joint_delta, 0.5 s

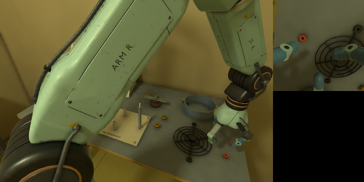R joints 41 30 106 9 40 -127, 353 -315 89, 0 2 -100, 17 98 2, 56, tips 0 -45 146, 27 16 134, -27 16 134. Torso joints 280. Base. Camera -113 -190 526, 78 34 -53, 39 -92 0

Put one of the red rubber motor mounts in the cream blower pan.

R523598432506467492478t500519487i494496499m506497499 B500500500
